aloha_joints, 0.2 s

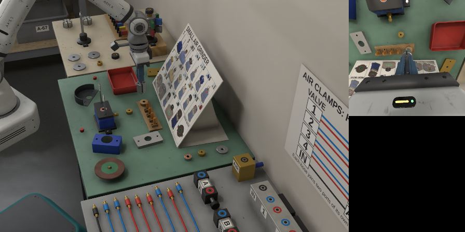R joints 33 29 104 0 46 -4, 500 -289 143, 1 -1 -100, 49 87 0, 10. Torso joints 544. Base. Camera -528 -1378 1128, 59 52 -62, 67 -74 1
[0.581, 0.513, 1.817, 0.000, 0.801, -0.069, 0.09, 0.544, 0.000, 0.000, 0.000]

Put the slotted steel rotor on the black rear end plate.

[0.634, 0.415, 1.906, 0.000, 0.810, -0.121, 0.00, 0.544, 0.000, 0.000, 0.000]
